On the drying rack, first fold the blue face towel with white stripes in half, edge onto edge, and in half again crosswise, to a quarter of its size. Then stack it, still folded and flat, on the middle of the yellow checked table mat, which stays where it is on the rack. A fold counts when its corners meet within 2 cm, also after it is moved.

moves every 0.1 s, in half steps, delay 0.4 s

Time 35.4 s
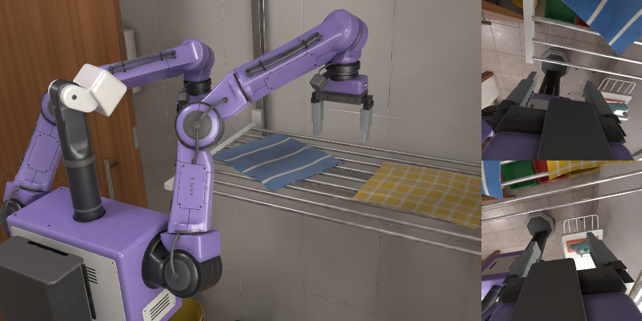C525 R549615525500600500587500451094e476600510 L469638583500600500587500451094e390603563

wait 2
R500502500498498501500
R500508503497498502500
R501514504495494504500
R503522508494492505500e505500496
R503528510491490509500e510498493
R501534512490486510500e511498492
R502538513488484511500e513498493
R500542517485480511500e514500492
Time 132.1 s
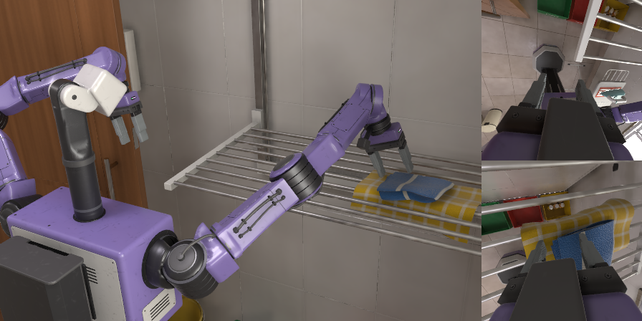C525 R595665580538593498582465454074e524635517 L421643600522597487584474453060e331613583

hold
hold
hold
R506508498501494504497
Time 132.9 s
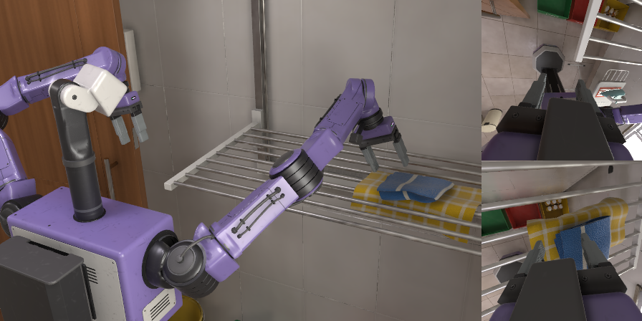C525 R592661581540591498581463455072e524631514 L421644600522597487584474453060e331613583

R513516501502496506497
R511508502501500502500
R510504500500506497496
R510500500499512496500
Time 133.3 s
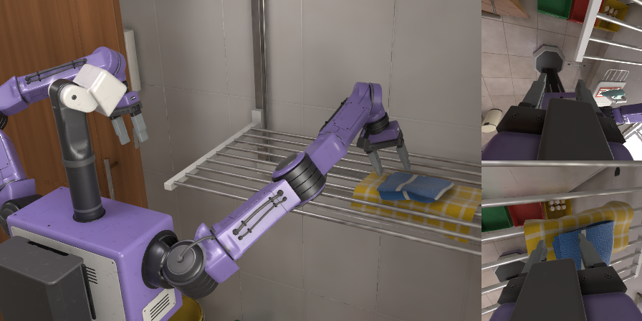C525 R594665580536593501585468459064e526634514 L421643599522597487584474453060e331613583

R510498500498516494497
R508500501497518492500
R508500504499518491496
R505500504499516491500
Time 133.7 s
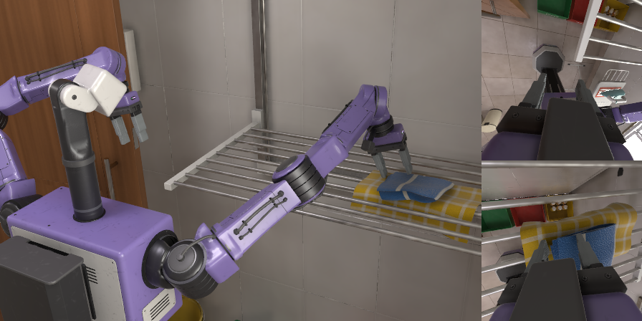C525 R596666580536593501584468457057e525635516 L421643600522597487584474453060e331613583

R504498502498514494503
hold
R498498501500502500506
R495498504501498502500
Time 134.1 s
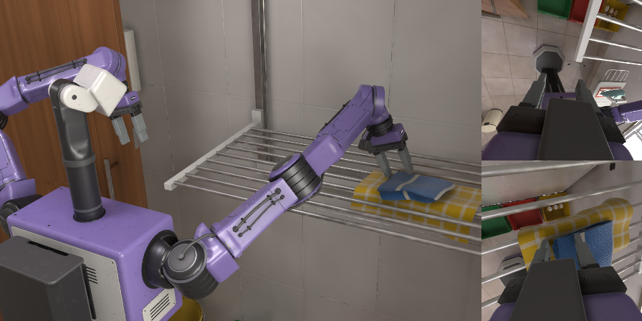C525 R598666581540592496578464449050e523637520 L421644600522597487584474453060e331613583

R492496503502496503508
R488490504501496502500
R485484503502494499508
R481476504500492497500
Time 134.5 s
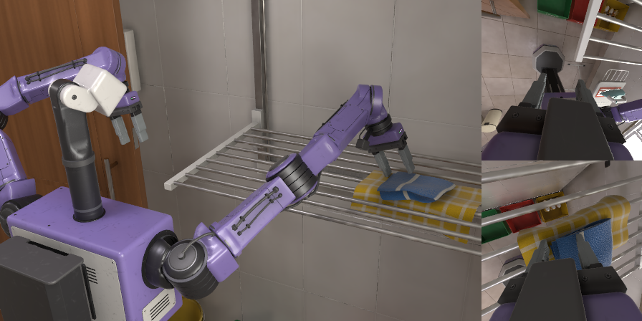C525 R598666581541591494576463447056e522638522 L421644600522597487584474453060e331613583

R479470505502490496500
R484476502500492497500e506486478
R491486501
hold
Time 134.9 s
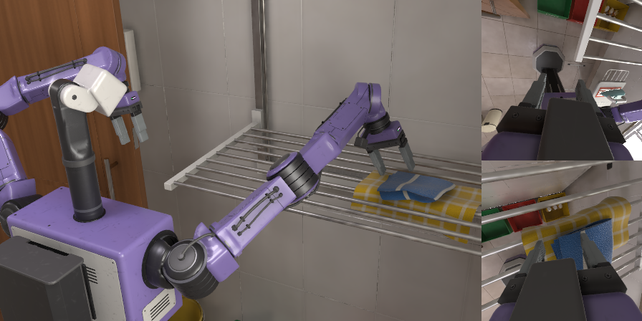C525 R595664582541591497578463449072e523635519 L421644600522597487584474453060e331613583

hold
R500500500
hold
R506498505508496501478
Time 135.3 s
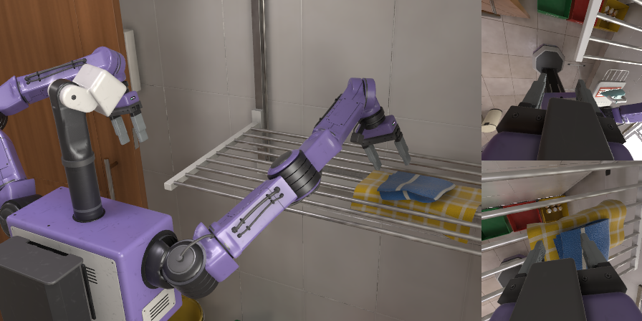C525 R593661582542591498579462452072e523633517 L421643599522597487584474453060e331613583

R519498516521490502500
R532498524532488504468
R536498526535486504500
R534498523534488505480
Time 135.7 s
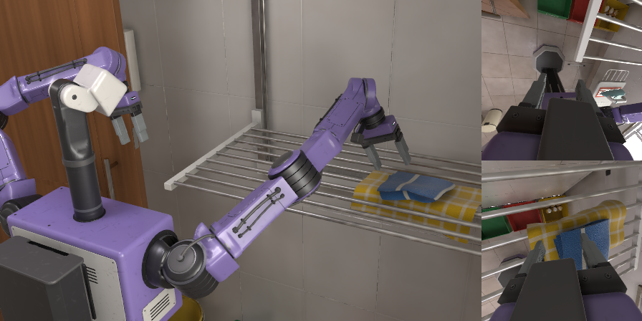C525 R593661582542591499579463452060e524633517 L421643600522597487584474453060e331613583

R526498518526492506500
R518504512517496507500
R512514506510498507500
R508524504505498506494
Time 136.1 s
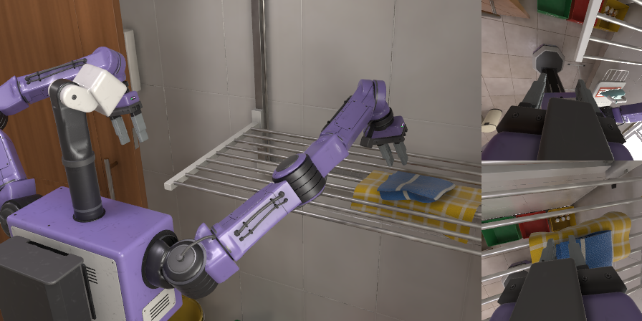C525 R599661586539590518584473452006e526635513 L421643599522597487584474453060e331613583

R506530501502500506500
R503526498501500504500
R499518496
R493508493
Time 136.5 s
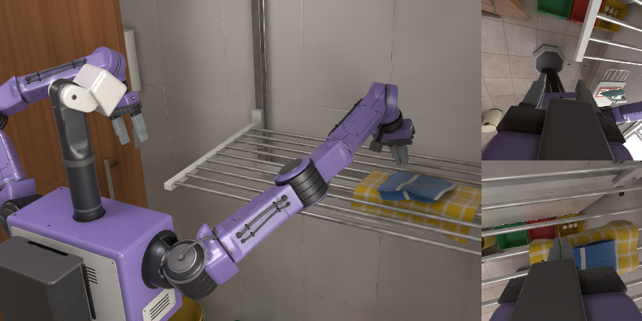C525 R601662587535590526585481452000e527637514 L421643600522597487584474453060e331613583

R489500491
R485498489
R485500486
R485500486
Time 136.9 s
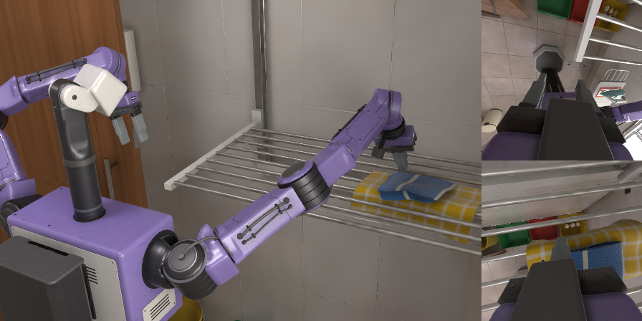C525 R602666587533590527586482452000e529638512 L421643600522597487584474453060e331613583

R487500489
R492500496
R500500503
R504498509
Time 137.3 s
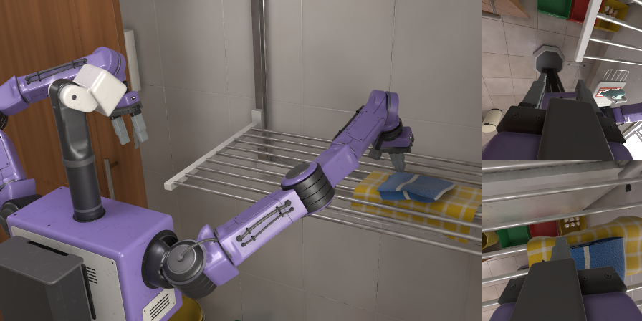C525 R599666585534590527586482452000e530636506 L421643600522597487584474453060e331613583

R505496514
R504490512500500500510
R499478508499500498500
R494468502495500496513
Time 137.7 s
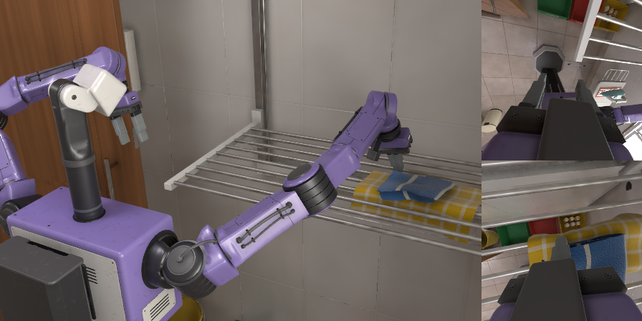C525 R599666585533590527586482452000e530635506 L421643599522597487584474453060e331613583

R488460501493500493500
R482464496489502491526
R477474489483504490500
R470486479475506489527
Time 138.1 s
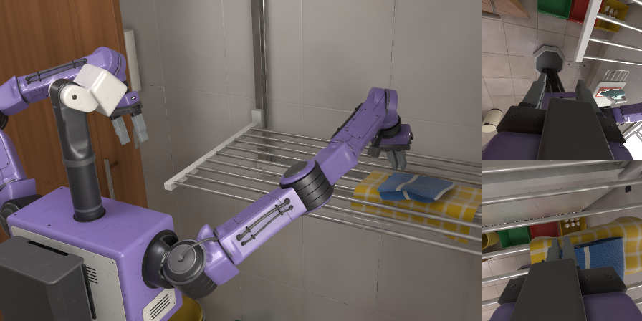C525 R599663587534590526586482452020e528635510 L421643600522597487584474453060e331613583

R466494470469508488500
R468496469470506489500e494484492
R479498478480504492500
hold
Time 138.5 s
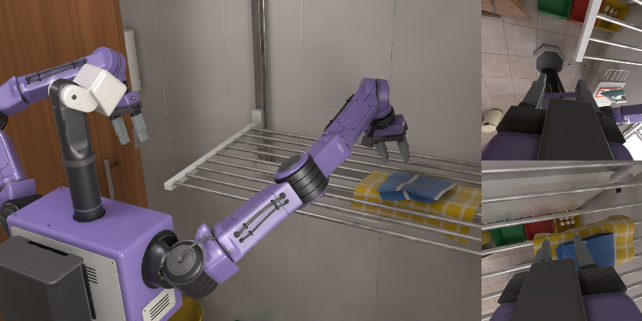C525 R595658585539590517584473453072e526632511 L421643600522597487584474453060e331613583

hold
hold
hold
R479492491494502495503
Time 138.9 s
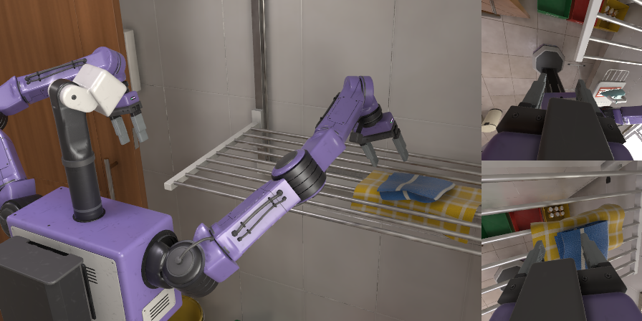C525 R591658581544590504581463455072e525630510 L421643600522597487584474453060e331613583

R460482479487504489505
R445474471483504483500
R441472466483504480500
R440474464483502480500
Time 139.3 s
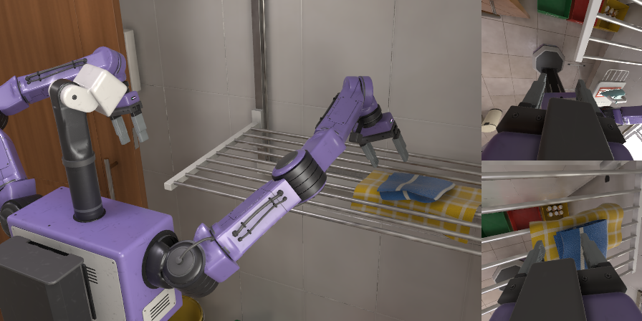C525 R591658581544590503581462455075e525629509 L421643600522597487584474453060e331613583

R441474466483504480505
R441474466482504481500e483468473
R441474469482504481500
R439474467482504481500
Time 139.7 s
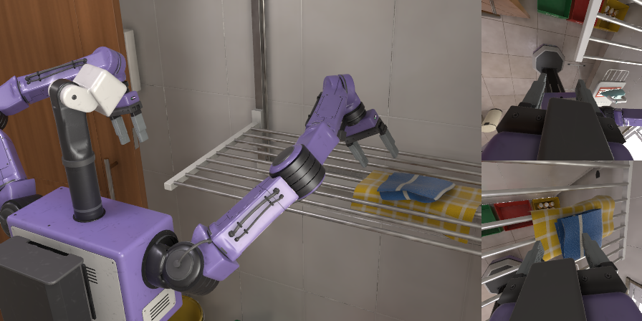C525 R581654576553584494575449457077e524623502 L421643600522597487584474453060e331613583

R443474469484504482500
R459482478
R478490486494502495503
hold
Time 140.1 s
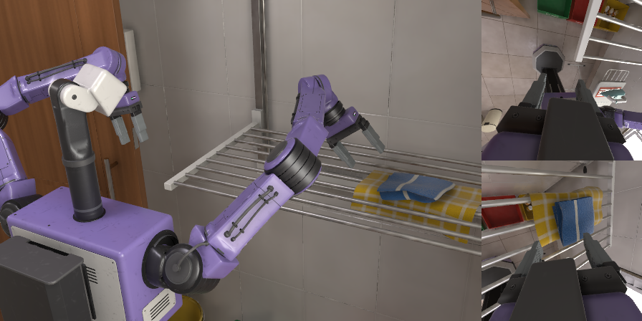C525 R572649571562577485568437462082e520617498 L421643600522597487584474453060e331613583

hold
hold
hold
hold
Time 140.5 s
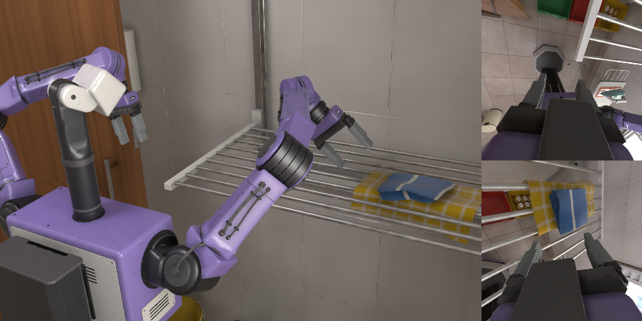C525 R566647568566573480564432464085e517614496 L421643599522597487584474453060e331613583

hold
hold
hold
hold
hold
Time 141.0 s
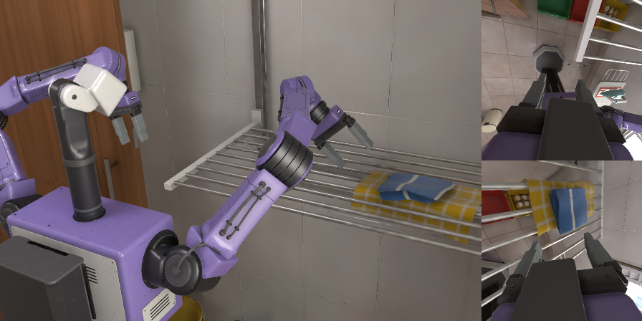C525 R566647568566573480564432464085e517614496 L421643599522597487584474453060e331613583

hold
hold
hold
hold
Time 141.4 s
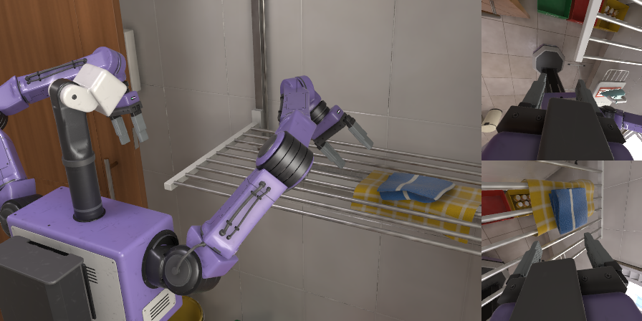C525 R567647568566573480564432464085e517614496 L421643600522597487584474453060e331613583

hold
hold
hold
hold
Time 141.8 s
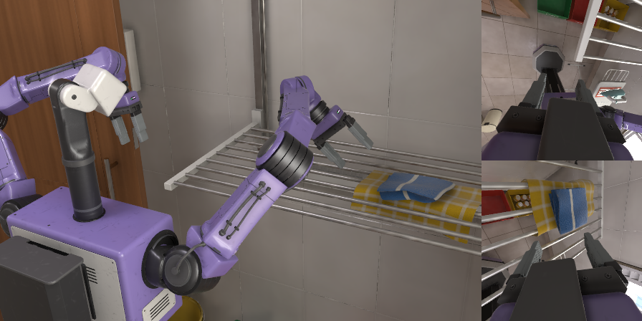C525 R566647568566573480564432464085e517614496 L421643600522597487584474453060e331613583

done
